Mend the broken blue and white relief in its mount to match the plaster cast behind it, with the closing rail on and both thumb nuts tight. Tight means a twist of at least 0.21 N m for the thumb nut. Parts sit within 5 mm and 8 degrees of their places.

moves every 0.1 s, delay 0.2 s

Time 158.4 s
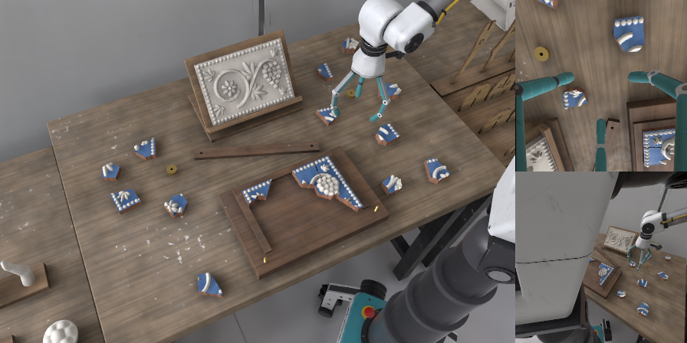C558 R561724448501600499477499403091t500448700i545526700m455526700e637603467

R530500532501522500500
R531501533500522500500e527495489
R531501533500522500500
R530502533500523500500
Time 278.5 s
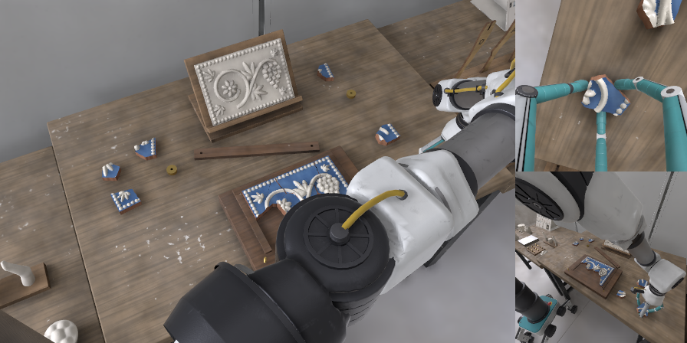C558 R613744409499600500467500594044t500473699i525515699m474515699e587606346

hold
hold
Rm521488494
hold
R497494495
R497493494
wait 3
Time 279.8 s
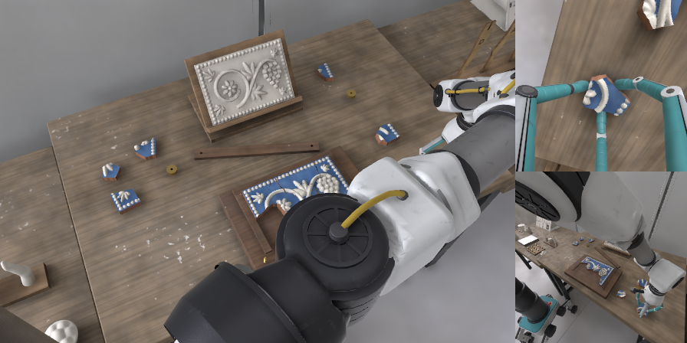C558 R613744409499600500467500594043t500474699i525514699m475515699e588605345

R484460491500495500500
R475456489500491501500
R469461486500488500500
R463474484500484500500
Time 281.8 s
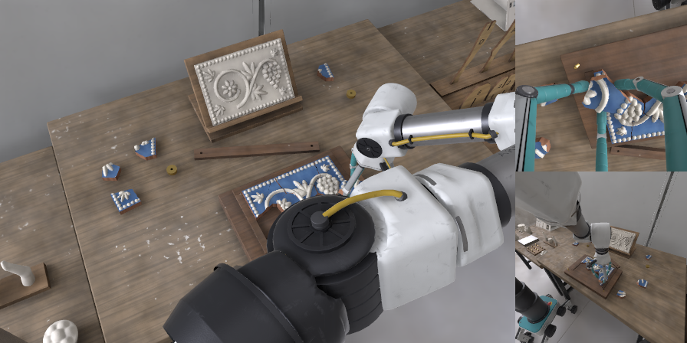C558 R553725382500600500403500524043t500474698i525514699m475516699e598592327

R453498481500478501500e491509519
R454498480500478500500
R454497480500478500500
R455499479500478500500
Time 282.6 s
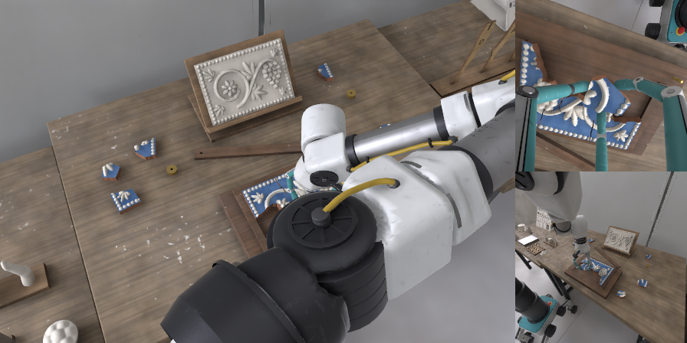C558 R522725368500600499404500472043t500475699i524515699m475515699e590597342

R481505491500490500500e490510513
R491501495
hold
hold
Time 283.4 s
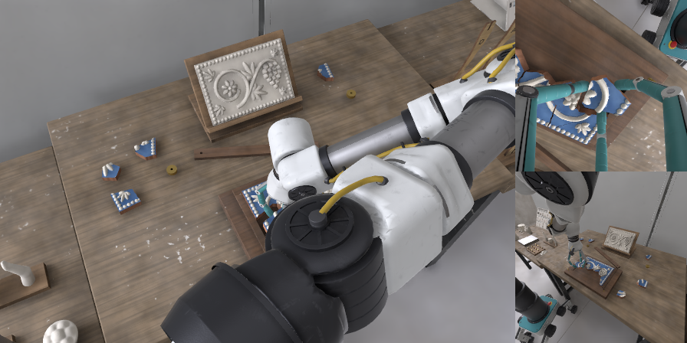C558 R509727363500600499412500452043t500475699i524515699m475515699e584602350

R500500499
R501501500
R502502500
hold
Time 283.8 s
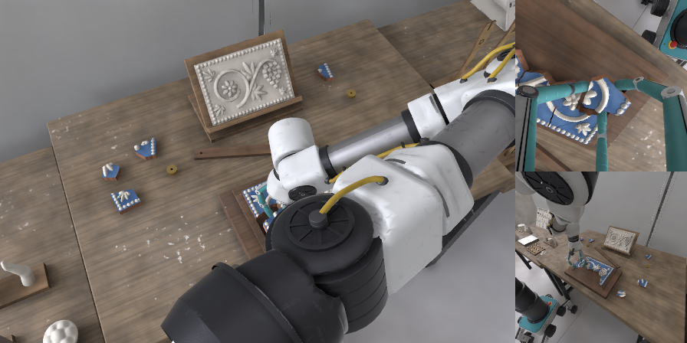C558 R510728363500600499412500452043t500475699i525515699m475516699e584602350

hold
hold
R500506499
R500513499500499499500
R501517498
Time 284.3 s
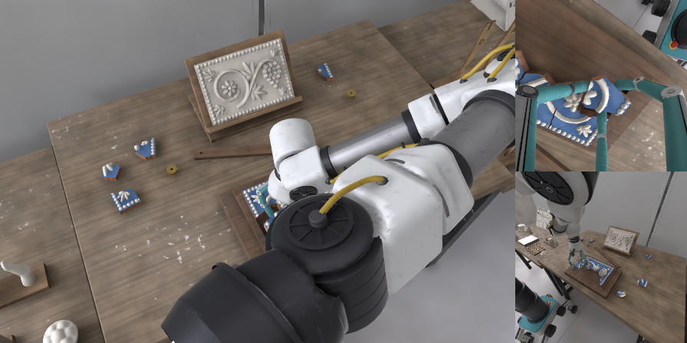C558 R510728363500600499412499452043t500475699i525515699m475516699e584602350

R500515497
R500511498
R500508498
R500505499
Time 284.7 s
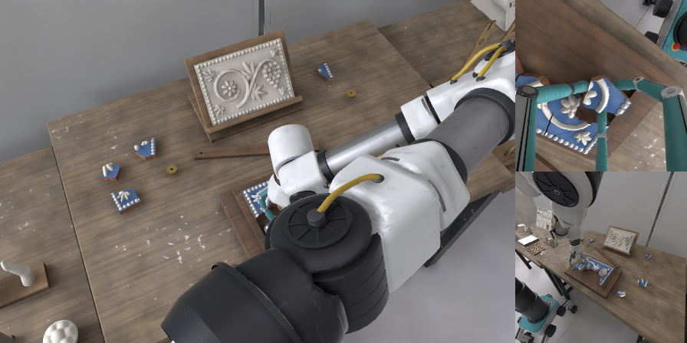C558 R510734363501600499413500451043t500475699i525515699m475516699e581604353

R500504498
hold
R500501498t500510498i483492495m518492495
Rt500503500i494497499m506497499
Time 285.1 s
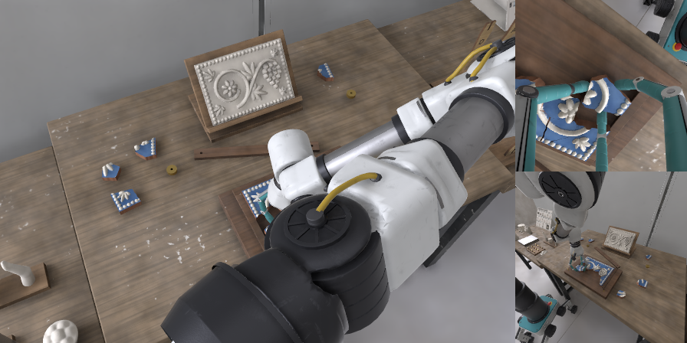C558 R510736363501600499413500452043t500475699i525515699m475516699e580605354

Rt500499500i501500500m499500500
Rt500499500i501501500m499501500
Rt500498500i501501500m499501500
Rt500498500i501501500m498501500
Rt500497500i503502500m497502500
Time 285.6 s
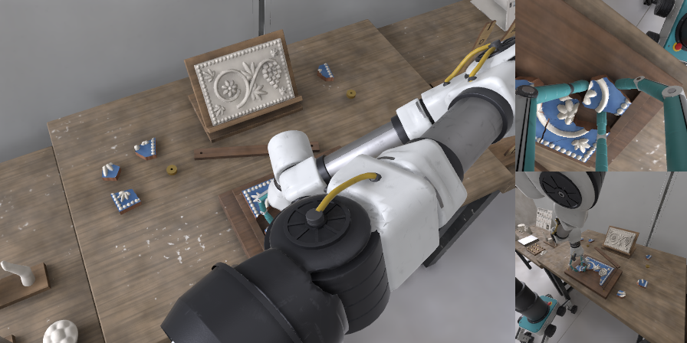C558 R510737363501600499413500451047t500472699i527516699m473517699e580605354

hold
Rt500497500i501501500m499500500
Rt500497500
hold
Rm500499500
Rt500499500
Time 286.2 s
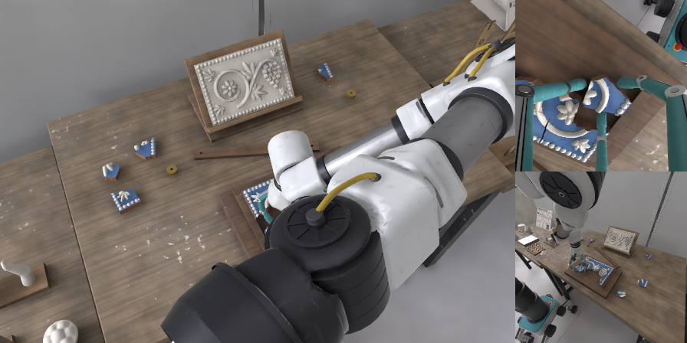C558 R510737363501600499413500451054t500467699i529517699m470518699e580605354

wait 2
R499495499
R499490499
R499485499
R500482498
R500483498
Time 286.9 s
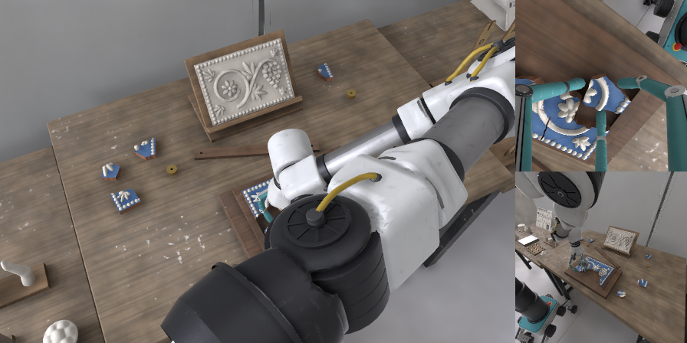C558 R510735363501600499413500451055t500466699i529517699m470517699e580605354

R501485498500499500500t500502500i499499500m502499500
R501491495500493500500t500503499i496497499m504498499
R503495490500487500500t500508499i490494498m510494498
R505498485500482500500t500502500i498499500m502499500
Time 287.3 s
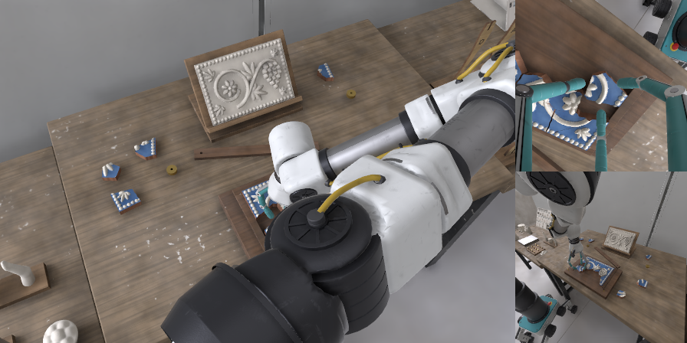C558 R510730363500600499413500451053t500467699i528517699m471517699e583603351

R506498484501480500500t500504500i496497500m504498500
R506499483500480500500t500500501i502501501m499501502
R505499484500480500500t500503500i495497500m504497500
R505499484500480500500t500500501i500500501m500500501
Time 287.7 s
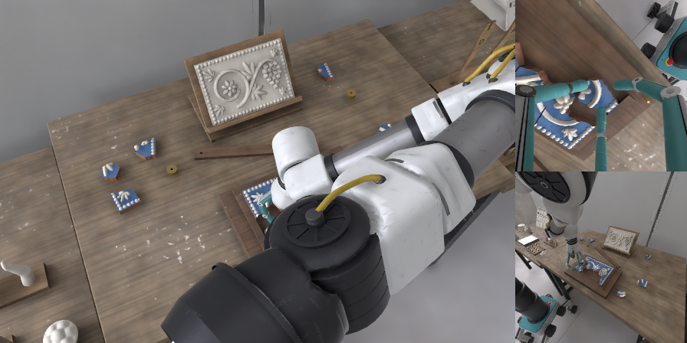C558 R512729359501600500425500434041t500472699i523513699m477514698e584601349

R505499484500481500500t500504499i496498499m504497499
R504504488500486500500t500501500i502501500m499501500
R502510493
R500514498m498501501
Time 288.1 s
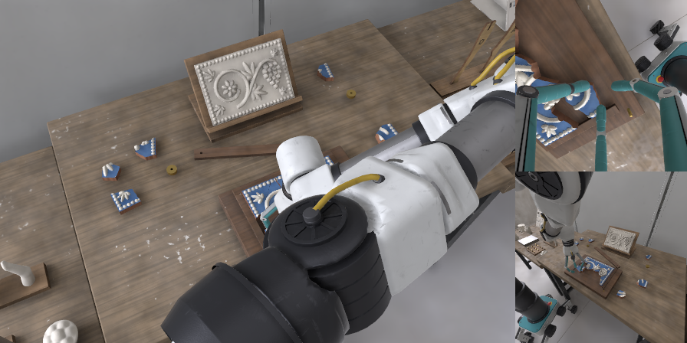C558 R514729354501600500442500418035t500475699i520512699m479512699e586600348

R500515500
R500513499
R500510499
R499506500
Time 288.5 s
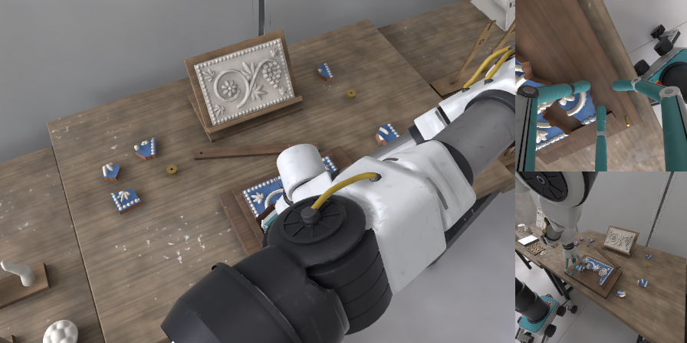C558 R515734353501600499446500416038t500475699i522513699m477513700e584601349

R497503503
R496501505
R495499506
R495498507
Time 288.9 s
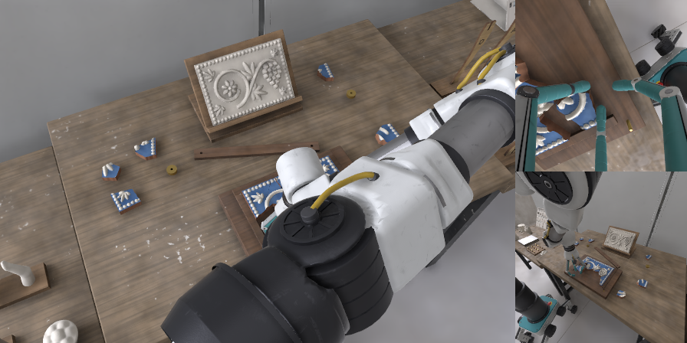C558 R514737354501600499445500416038t500475699i522513699m477513700e583603351

R495498507
R494499508
R494499507
R494499507
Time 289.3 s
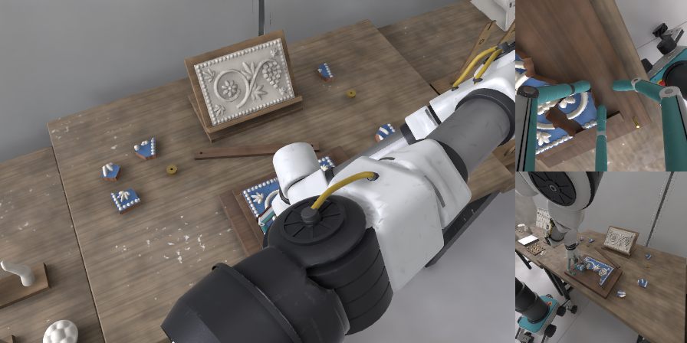C558 R513736356501600499446500416038t500475699i522513699m478513700e582604352

R495499506
R496499505
R497499504
hold
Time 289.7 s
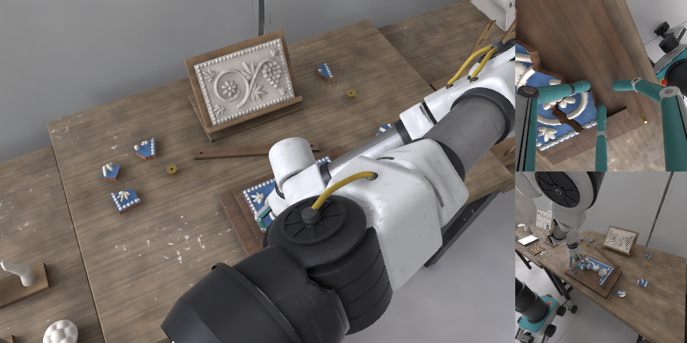C558 R511737359501600499445500416038t500475699i522513699m478513700e581604353

hold
hold
R499499500
R498500502500499500500
R498500503500498500500
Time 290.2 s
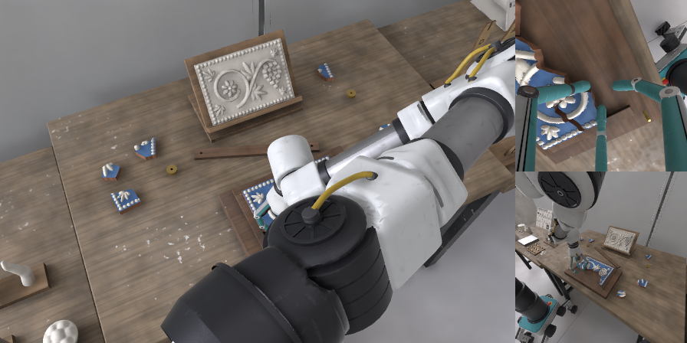C558 R510737360501600499445500416038t500475699i522513699m478513700e580605354

R498499503
R499499502t500499501
R499499501
hold
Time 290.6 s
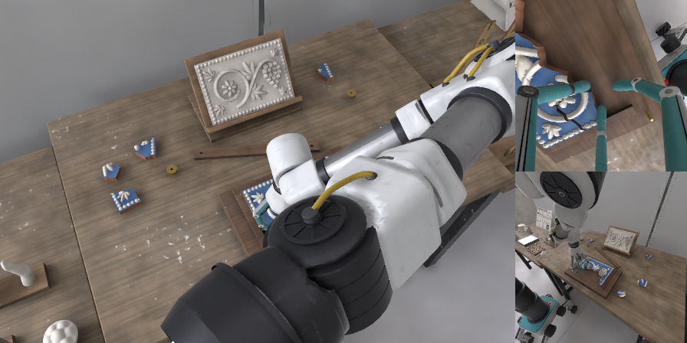C558 R510737361501600499447500415038t500475699i522513699m478513700e580605354

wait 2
Rt500501499
R500499498
R501498497
R502495495
R502491495
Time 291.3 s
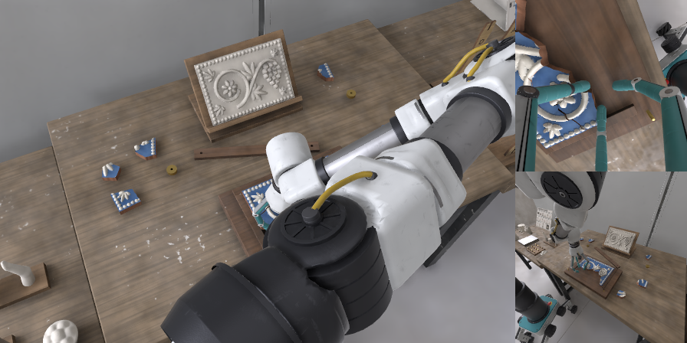C558 R510737362501600499447500415038t500475699i522513699m478513700e579605354

R502484495
R501479496t500496501i503502501m497502500
R501474497t500491501i508504501m492504500
R500472498t500497500i502501500m498501500e514492484
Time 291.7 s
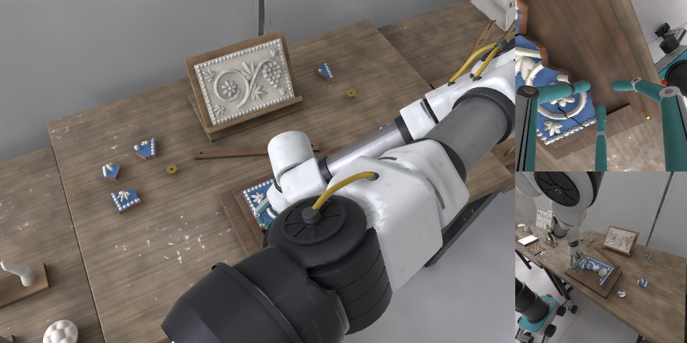C558 R510733361501600499447500415038t500475699i522513699m478513700e581604353

R499474499t500495500i505503500m495503500
R499478498t500492500i507505500m493504500
R500485498t500488500i511506500m490506500
hold
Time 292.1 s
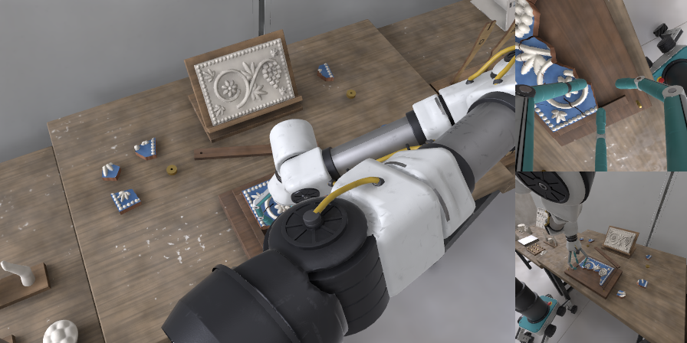C558 R511725360500600500447500415052t500468700i528516700m472516700e585601348

Ri504502500
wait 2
R502500500
R506500503501499500500
R519500509501498500500
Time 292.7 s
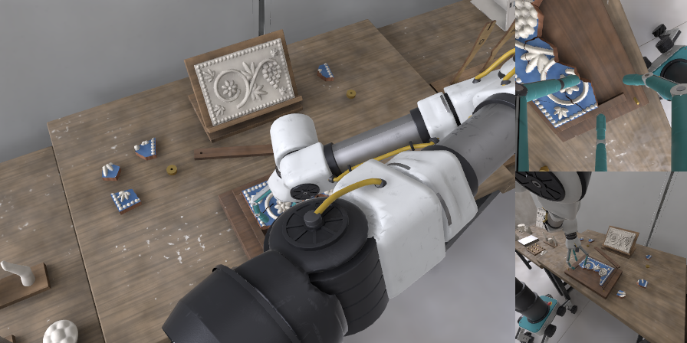C558 R511722360501600499447500415073t500457700i538521700m463521700e587600347

R532500516500497500500
R544501521500497500500e519485473
R550502524500496500500
R552502525500496500500
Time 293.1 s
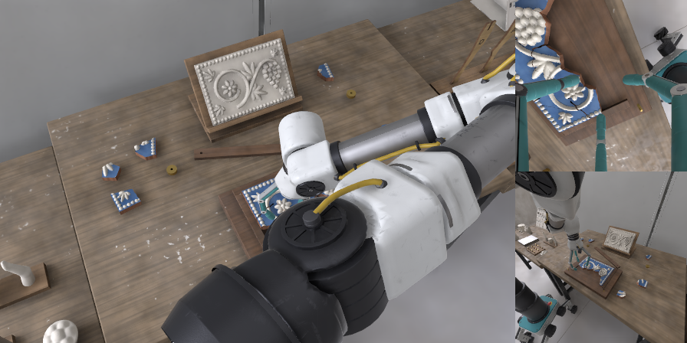C558 R516723363501600500449500414073t500457700i537521700m463521700e589598344

R552501526500495500500
R552501526501496500500e510489481
R553502526501496500500
R553502526501496500500
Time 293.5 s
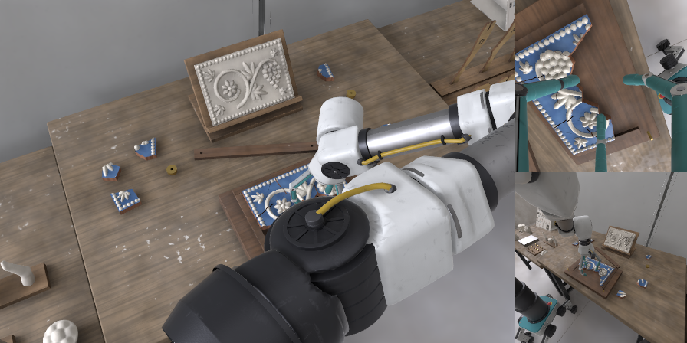C558 R533724373500600499453500412073t500457700i537521700m463521700e594592335

R552502527500495500500e503496493
R552500528500495499500
R552500528500496499500
R551503527501496499500e499503503
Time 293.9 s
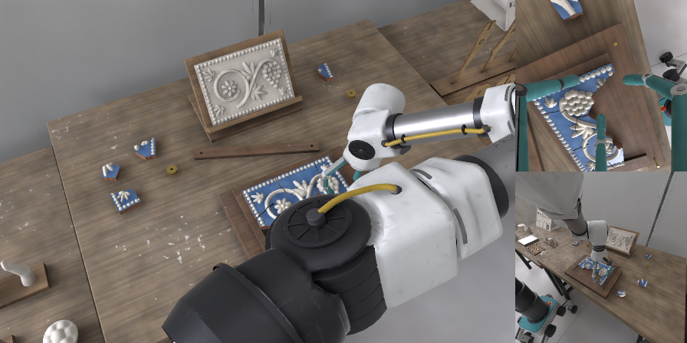C558 R552725382500600500458500409073t500457700i537521700m463521700e597589330

R549508525501496500500
R545513523501496500500
R540516520500496500500
R529513514
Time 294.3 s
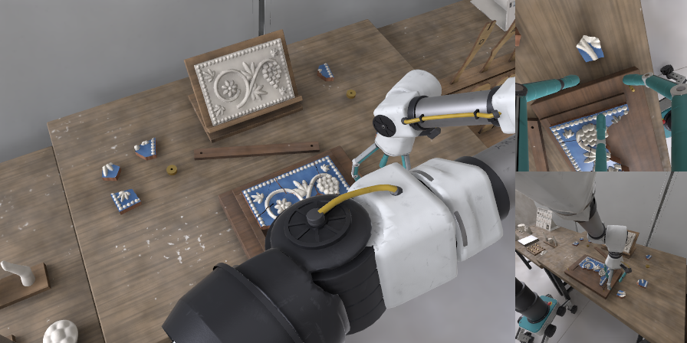C558 R570726392500600500462500407073t500457700i538521700m463521700e597589330

R517507508
hold
R502499499
hold
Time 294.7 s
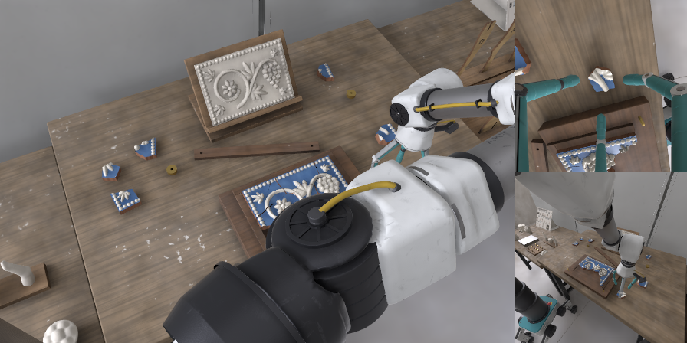C558 R581731399499600499466499406073t500457700i538521700m463521700e595592334

R499499499
hold
Rt500501500i499499500m501499500
R499500499m501500500
R499503499500500499500t500503500i497499500m503499500
R499508499500499499500t500505500i495498500m505498500
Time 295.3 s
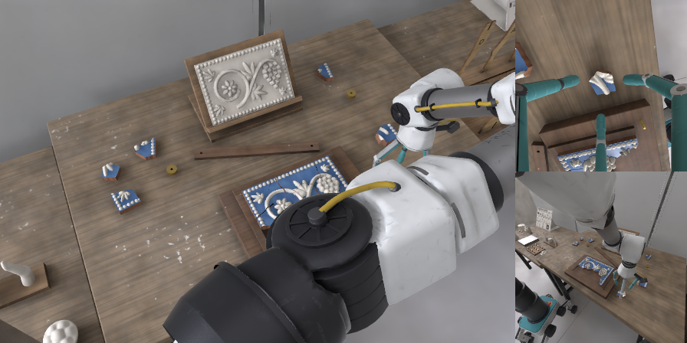C558 R582731399500600500466500406073t500457700i537521700m463521700e595592334

R499514499t500505500i495498500m505497500
R499518500t500501500i499499500m501499500
R499519500t500506499i493496499m507496499
R499519499t500502500i498499500m501499500e491513515
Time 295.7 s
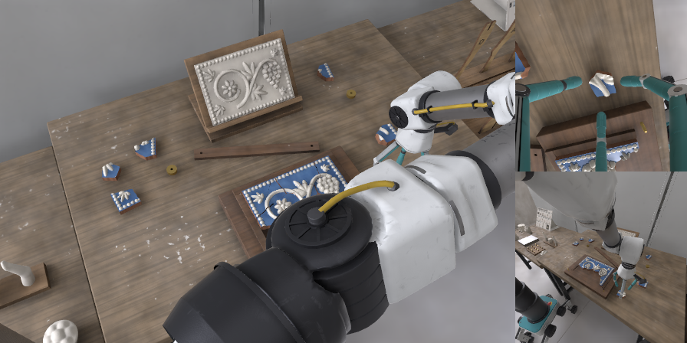C558 R582734399501600500466500406063t500462700i533519700m468519700e594593336

R499518498t500507499i492495498m508495498
R499514498t500499500i502501500m498501500
R499508498
hold
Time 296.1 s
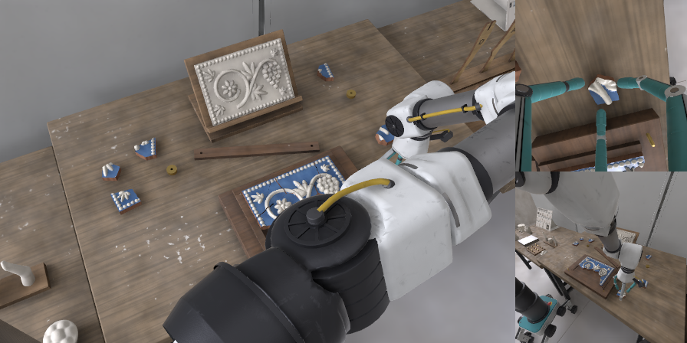C558 R582741399501600500466500406054t500466699i529517699m472516699e591596340

hold
hold
Rt500502500i498499500m502499500
Rt500504500i496498500m504498500
hold
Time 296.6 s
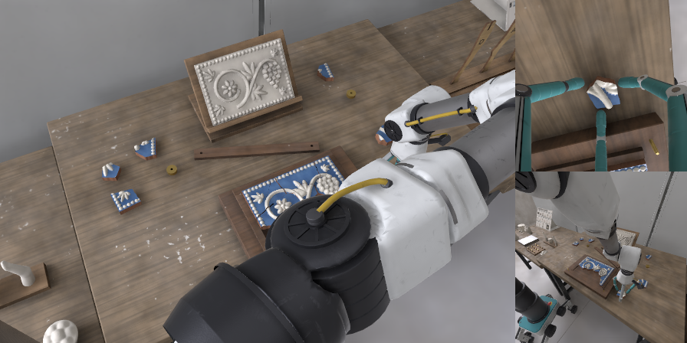C558 R582744399501600500466500406057t500465699i531518699m470517699e590597342

Rt500504500i496498500m504498500
Rt500504500i496498500m504498500
Rt500504500i496498500m504498500
Rt500504500i496498500m504498500
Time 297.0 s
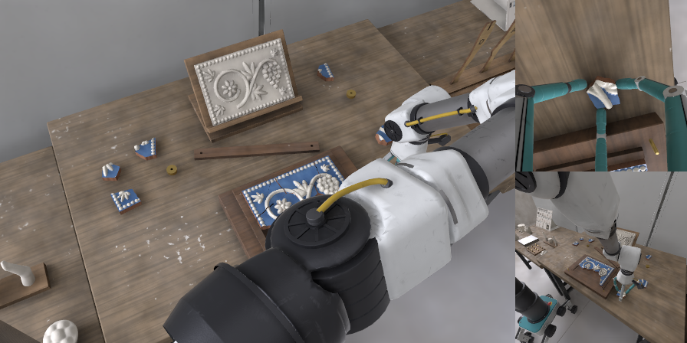C558 R582744399501600500466500406047t500470699i526516699m474515699e590597342

Rt500504500i501500500m499500500
Rt500502500i496497499m504497499
Rt500508497i488493496m512493496
Rt500514495i479488493m521488493
Rt500516495i479488493m521488493
hold
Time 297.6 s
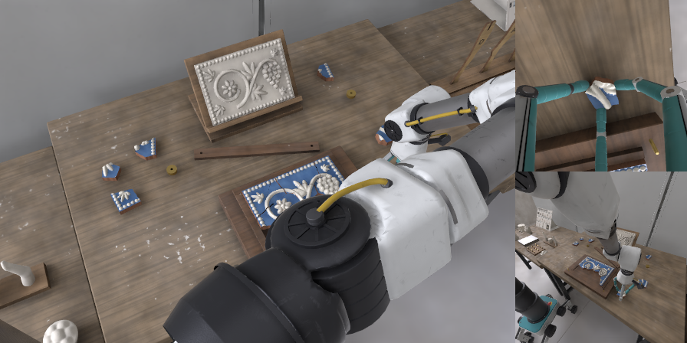C558 R582744399501600500466500406040t500474699i523514699m477514699e590597342

hold
Rm520487493
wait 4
R498498498
hold
hold
hold
R499494498
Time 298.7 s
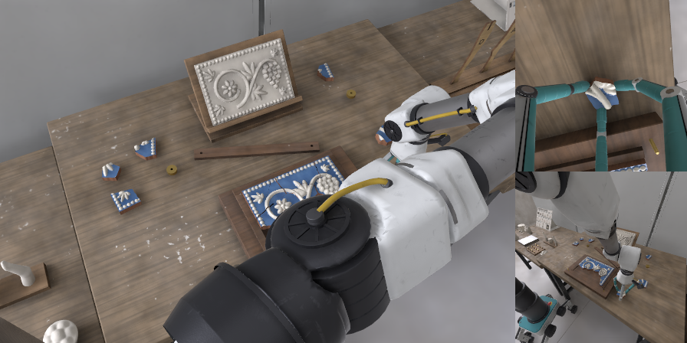C558 R582744399501600500466500406039t500475698i523514699m478514699e590597342

R498487497
R494472495500499500500
R488459491500498500500
R479456486500496500500
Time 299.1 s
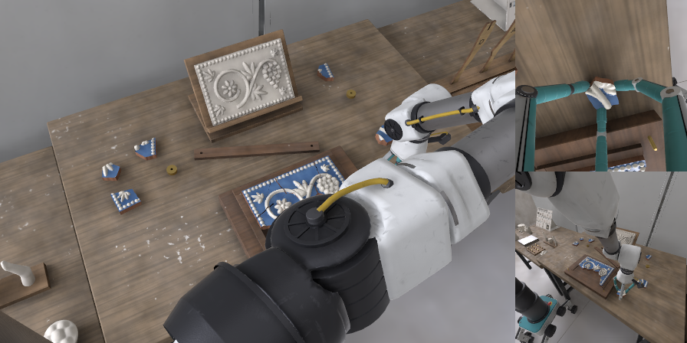C558 R581742399501600500466500406039t500475698i523514699m478514699e591596341

R470462480500493500500e512487476
R460475475500489500500
R453486472500487500500
R448494469500485500500i480489494m519486493
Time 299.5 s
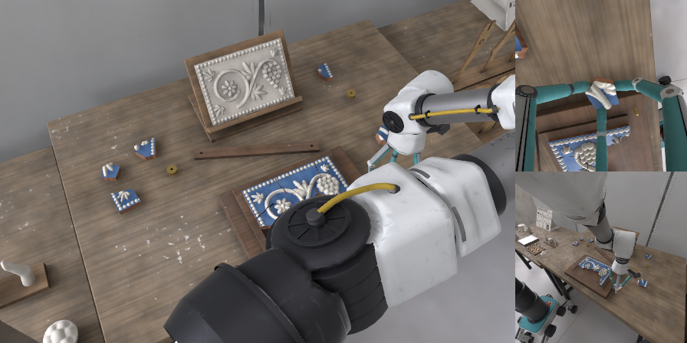C558 R574728394501600500472500404039t500475698i523514699m478514699e596590332

R446497468500485501500e499502504
R446498467500484501500
R446496468500484501500
R446497467499484501500e494507512
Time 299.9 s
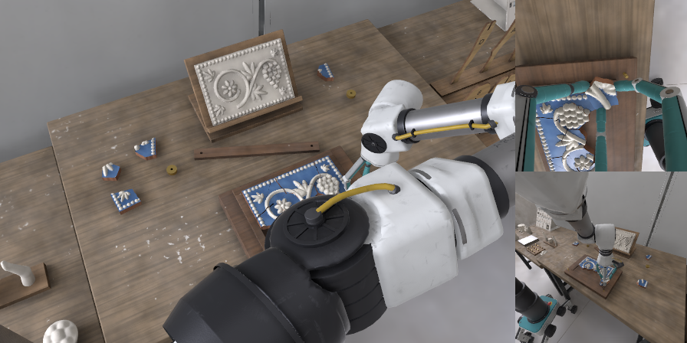C558 R557726384501600500489501401039t500474698i522514699m477513699e597588330

R446497469499485501500
R448502470500487500500
R452506473500489500500
R464508479500493500500e489514519
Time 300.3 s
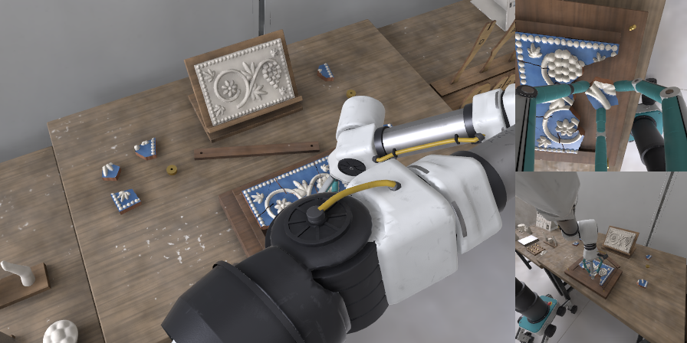C558 R539725373500600500508500400039t500474698i522514699m477513699e596590333

R477506487i482488494m521487493
R489503493500498501500
hold
hold
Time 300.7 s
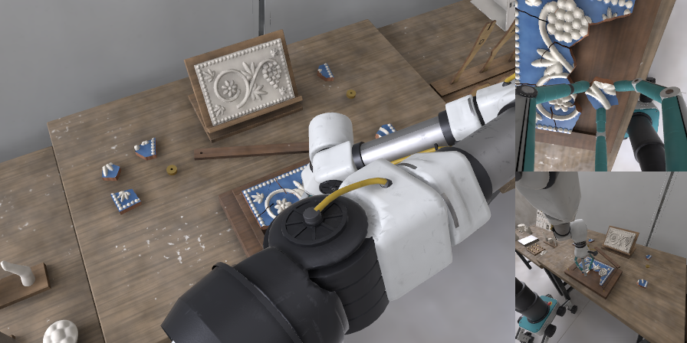C558 R527728366501600500516500401039t500474698i522514699m477513699e592594340

hold
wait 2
R501499499
R501500499
R501500499500500499500
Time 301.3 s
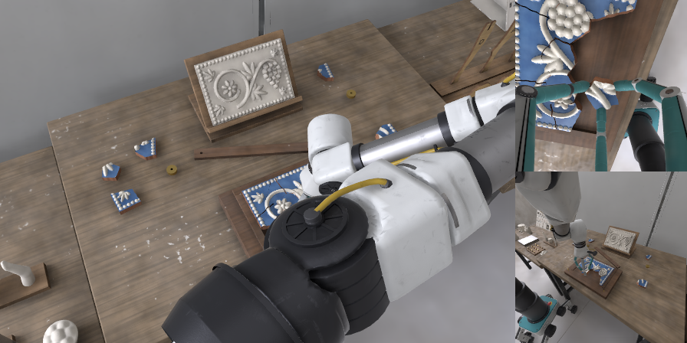C558 R527728366500600500517500401039t500474698i522514699m478513699e591595340

hold
hold
hold
R499506499500501500500
